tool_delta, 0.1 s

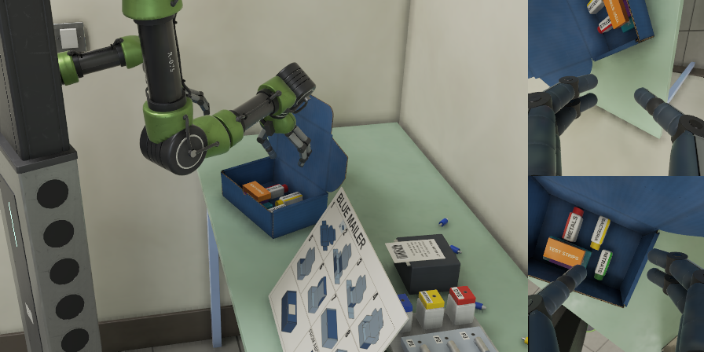R 56 864 1662, 23 95 21, 86 -10 -50, 65, tips 0 -41 145, 12 42 147, -12 42 146. L -172 827 1788, 63 76 18, -77 63 3, 39, tips 0 29 145, 12 -28 146, -12 -27 146. Base. Camera 1043, 0 48 87, 100 0 0

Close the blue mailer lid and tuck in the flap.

R503565474493522464491t500505500i500495500m500495500 L510423514508500484501t500500500i500501500m500500500 B500500500
